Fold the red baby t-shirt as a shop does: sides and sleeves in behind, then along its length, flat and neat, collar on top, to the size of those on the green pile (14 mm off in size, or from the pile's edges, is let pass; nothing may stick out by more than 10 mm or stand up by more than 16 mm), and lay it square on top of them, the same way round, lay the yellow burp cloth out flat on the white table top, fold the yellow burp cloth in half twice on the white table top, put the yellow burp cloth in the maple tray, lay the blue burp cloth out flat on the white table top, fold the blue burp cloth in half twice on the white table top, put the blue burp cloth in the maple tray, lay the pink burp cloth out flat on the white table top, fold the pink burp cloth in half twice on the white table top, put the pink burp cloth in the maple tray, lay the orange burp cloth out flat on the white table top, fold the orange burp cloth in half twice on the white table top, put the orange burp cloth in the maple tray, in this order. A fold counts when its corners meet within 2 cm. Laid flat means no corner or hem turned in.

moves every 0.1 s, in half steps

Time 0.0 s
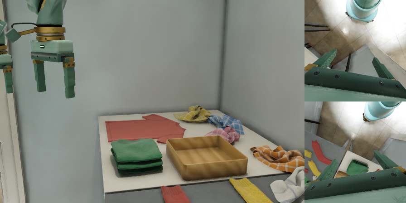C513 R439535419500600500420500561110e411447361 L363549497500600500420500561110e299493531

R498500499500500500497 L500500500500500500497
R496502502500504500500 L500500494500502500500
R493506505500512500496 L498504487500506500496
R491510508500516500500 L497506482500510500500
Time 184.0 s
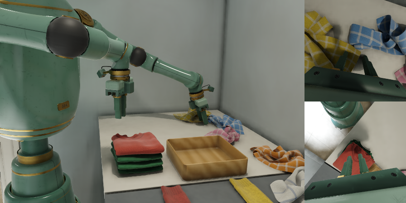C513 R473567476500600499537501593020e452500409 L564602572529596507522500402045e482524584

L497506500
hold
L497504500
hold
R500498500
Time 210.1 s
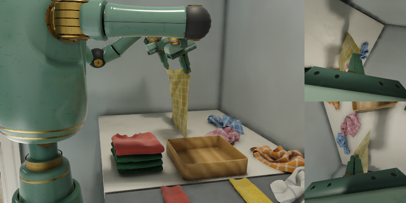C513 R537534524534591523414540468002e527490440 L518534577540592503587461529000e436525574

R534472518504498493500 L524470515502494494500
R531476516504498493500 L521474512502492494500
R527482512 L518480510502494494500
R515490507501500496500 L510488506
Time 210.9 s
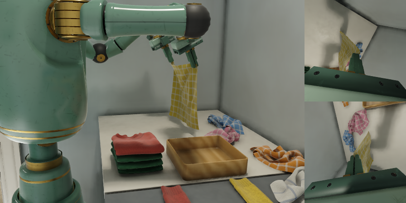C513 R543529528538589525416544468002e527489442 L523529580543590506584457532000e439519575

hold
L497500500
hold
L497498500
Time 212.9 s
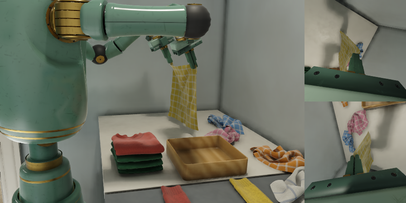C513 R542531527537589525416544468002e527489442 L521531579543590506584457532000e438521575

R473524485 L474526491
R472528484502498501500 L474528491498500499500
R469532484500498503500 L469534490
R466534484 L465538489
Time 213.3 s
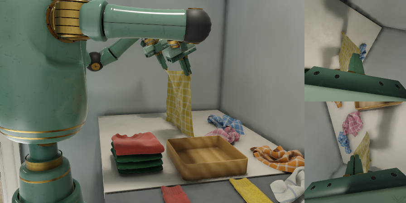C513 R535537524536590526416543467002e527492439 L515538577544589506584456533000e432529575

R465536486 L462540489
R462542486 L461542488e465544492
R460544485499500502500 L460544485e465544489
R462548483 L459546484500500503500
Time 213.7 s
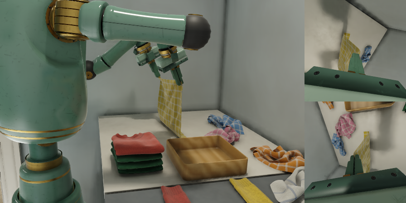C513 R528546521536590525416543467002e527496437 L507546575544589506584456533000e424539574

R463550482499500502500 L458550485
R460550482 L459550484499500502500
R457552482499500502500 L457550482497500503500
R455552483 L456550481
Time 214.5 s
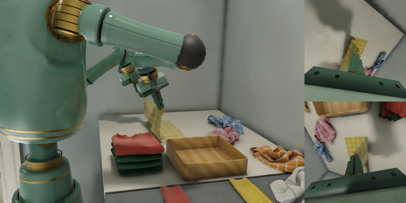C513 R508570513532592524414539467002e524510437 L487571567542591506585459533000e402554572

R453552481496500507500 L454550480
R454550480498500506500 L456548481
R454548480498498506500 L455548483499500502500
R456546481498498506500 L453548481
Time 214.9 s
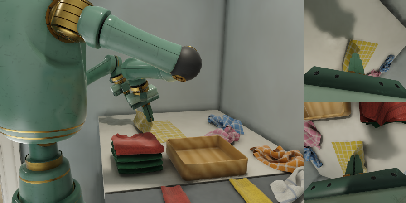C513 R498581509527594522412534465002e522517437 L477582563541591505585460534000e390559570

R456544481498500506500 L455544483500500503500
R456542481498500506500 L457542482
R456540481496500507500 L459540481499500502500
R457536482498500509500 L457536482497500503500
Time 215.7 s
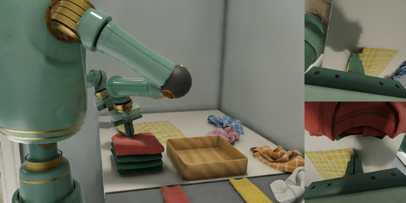C513 R480597502518597518409523465002e516529437 L459597556538593504587464534000e369561567

R471520488498500506500 L469520487
R500498500500500500500 L502498501500500500500
hold
hold
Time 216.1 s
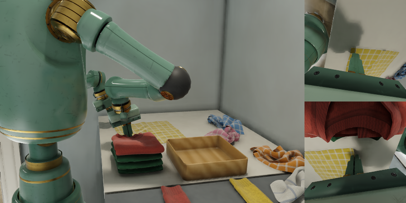C513 R479598501517597518409522465002e515530437 L458598556537593503587464534000e368561567

L498500499
hold
R500500500500500500514 L500500500500500500514
R498502499500500500507 L500498500500500503508
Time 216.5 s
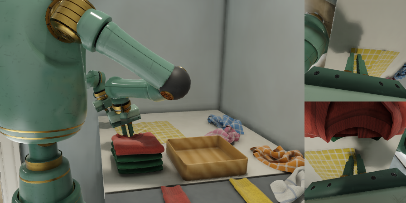C513 R479598501517597518409523465016e515530437 L458598555536593503587465534011e368561567

R496502499500500500506 L498494499500502506507
R491502498 L497490497499502507500
R490504497500500500518 L497488497497502510512
R487502497499500502500 L497484497498502514500
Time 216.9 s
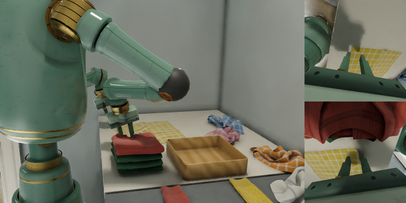C513 R477599501517597518409522465028e514531438 L457596555530595502590471533028e371561567

R485496496495502506508 L497480497497502519507
R488490495492504509500 L495480496496502520500
R491486495491504511500 L497482497495500522500
R494482498491504514500 L500486497495502522500
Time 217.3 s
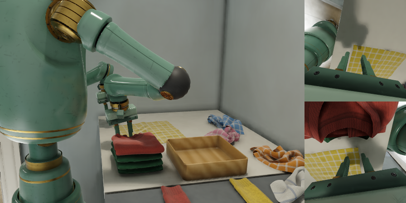C513 R474597500510599512407514466036e515531439 L456592554515599499593486533035e380562566

R497476500490504515500 L503490500497502519500
R498474499490504515500 L503494500499502517500e537486524
R501474498491504511500 L500496500497502516500
R501482498494502508500
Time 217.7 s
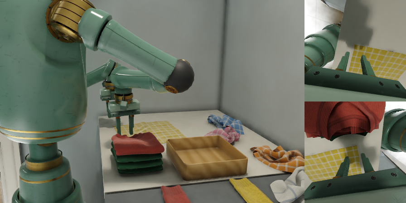C513 R475592500502600505405503468036e518526440 L457591554504600497595497531035e388560569

R500492500 L500498500
R500498500
hold
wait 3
L501500498
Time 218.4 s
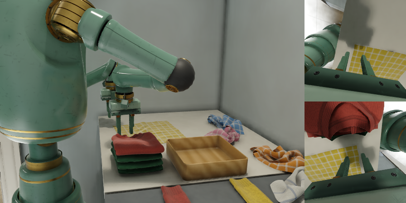C513 R475591500500600504405501468036e518525441 L457590554503600497595498531035e389559570

hold
hold
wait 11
R496532499 L500532500
R493574499 L503576500499500502500
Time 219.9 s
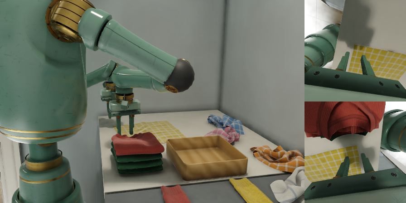C513 R474594500500600504405501468036e517527440 L457593554503600496595498531035e388560568

R491568498 L503572500
R497530497 L502532501
R498508499 L500508500501500498500
R500504500 L498504499
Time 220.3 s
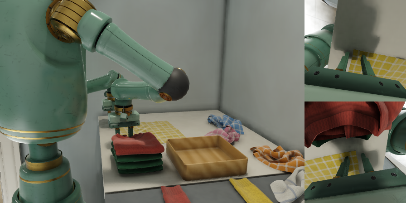C513 R474603500500600504405501468036e514532440 L458603555502600496595499531035e386562565

L498504499
R500504500
hold
hold
R498502499
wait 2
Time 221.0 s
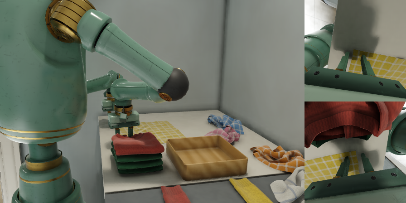C513 R474603500500600504405502468036e514532440 L458603555503600497595498531035e386562565

R500504500500500500496 L498502499499500502496
hold
R502502501499500502495 L503504500500500500493
R504502501 L504504501
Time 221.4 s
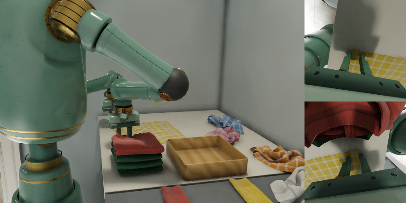C513 R474603500501600504405502468027e514532440 L458603554503600497595498532026e386562565

R504502501502502501496 L504504501499500502496
R506504502 L504502501
R506504502500500500495 L504502501500500500495
R506502502 L506504502
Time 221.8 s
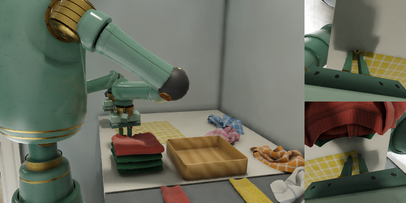C513 R475603500500600505405502469018e514531440 L459603555503600496595499532017e387562565

R504502501500500500495 L504502501500500500496
R507502501 L504502501
R507504501500500500496 L504504501499500502496
R506504502 L504502501
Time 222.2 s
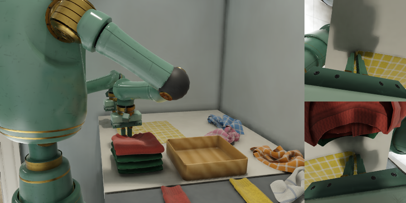C513 R476603500500600505405502469010e515531439 L460603555503600496595499532008e388561565

R506502502500500500497 L504502501500500500497
R507502501 L506504502
R506504500500500500495 L503504503
L503502503
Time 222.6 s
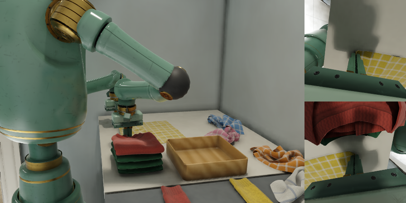C513 R477603501500600505405502469002e515531439 L461603555503600496595499531003e389561565

R503502500
L502504501
hold
R501504498
L499502502
hold
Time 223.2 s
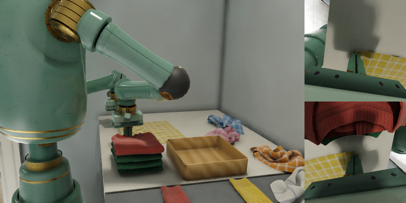C513 R477603501500600505405501468002e515531439 L462603555503600496595499531003e389561565

hold
L499504502
R501502498
hold
hold
R501504498
hold
hold
hold
hold
R501502498 L499502502
hold
L499504502
R501504498
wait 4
R501502498
hold
hold
R501504498
L499502502
hold
L500504500
R501502498
hold
R501504498
hold
L499502502
hold
hold
R501502498 L499504502
hold
hold
R500504500
hold
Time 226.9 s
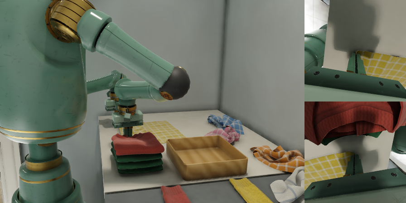C513 R477603501500600505405502468002e515531439 L462603555503600496595498531003e389561565

hold
R501502498
hold
L499502502
R500504500
hold
L499504502
R501502498
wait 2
R504488501 L502492501
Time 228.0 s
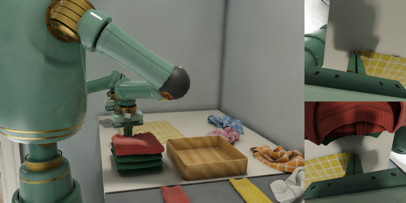C513 R477603501500600505405502468002e515531439 L461603555503600496595499531003e389561565

R509476502 L506478502
R509468502499500502500 L510468503501500498500
R510464503 L512464505
R513460506 L513462506
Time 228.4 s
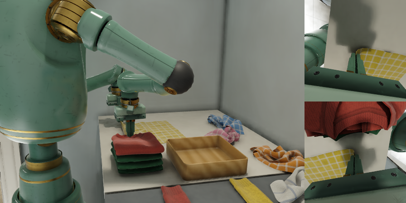C513 R479596501500600504405501468002e517527439 L463597556503600497595498531003e392560566

R516460506 L518462507501500498500
R520464507499500502500 L523464507e527484520
R525466508 L526466506e531478531
R529470512499500502500 L528470510501500498500e528478529
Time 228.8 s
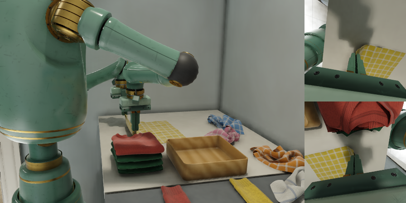C513 R485587503499600504405500468002e520521439 L469588558504600498595496531003e398557571

R534472513 L532470514501500496500e529474530
R542472515499500504500 L540470515501500496500e532470530
R550472516 L545470517501500496500
R554476517 L550474519501500496500
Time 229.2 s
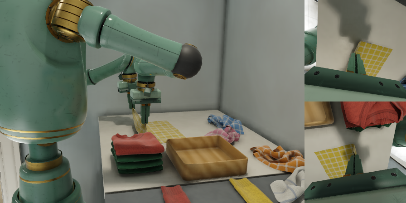C513 R495581507497600503405498468002e522516438 L478582562507600499595493531003e406551576

R555480518499502502500 L553478518502500494500
R553488518497502503500 L551484517502500494500
R553494518 L550492519502500494500
R554502517500500503500 L549502520502500494500
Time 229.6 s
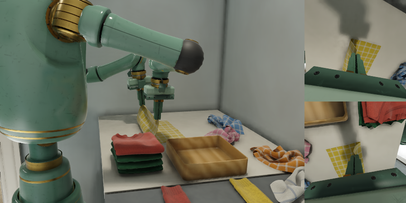C513 R507579511494600502405495469002e523513440 L490579566511599500595490531003e415546575

R554508517500500503500 L550508519502500494500
R551518517499500502500 L550516516502500494500
R550524519499500502500 L550522516502500494500
R545526517499500502500 L545526517504500493500
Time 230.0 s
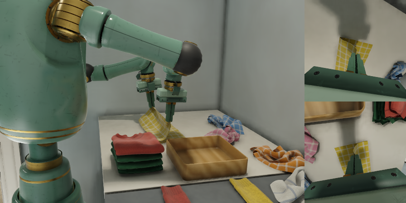C513 R518583515492600501405493469002e523514443 L501583569514599501594486531003e422543573

R541528514 L541528516
R537528513500500500500 L538528514502500494500
R533528510 L532528511502500494500
R528530508499500502500 L526530509
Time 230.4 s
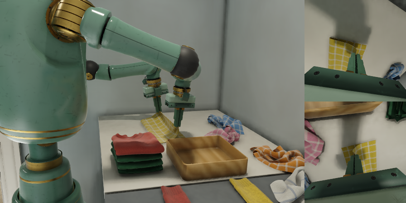C513 R527590518490600501405491469002e521517447 L509590572517599502594483531003e427539571

R525532505 L522532508501500496500
R520532507 L519532508
R517532504 L516532509
R513530503500500500500 L513530506503500497500
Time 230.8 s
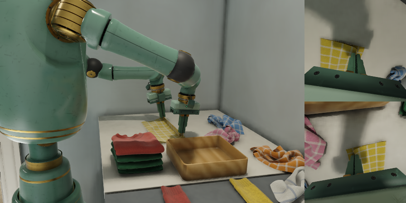C513 R531597519490599500406490469002e519521452 L514597574518598502593482531003e431536568

R510526503 L509526505
R504514501 L503516503
R501504498
L500500500
hold
